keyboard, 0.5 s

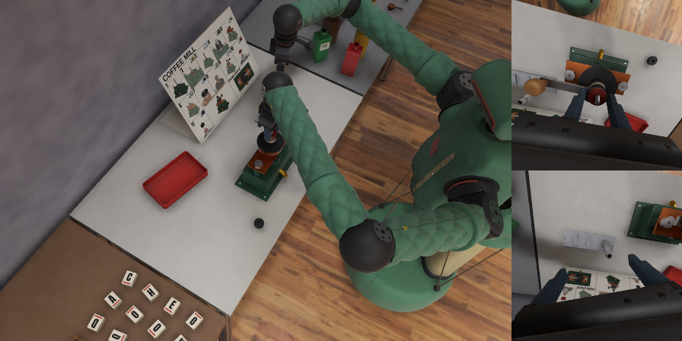R 136 1137 1077, 0 100 0, -15 0 -99, 110. L 100 1153 824, 0 100 0, -51 0 -86, 39. Camera 1384, 4 86 51, 100 -4 0

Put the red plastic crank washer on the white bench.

L> r1 s1 x1
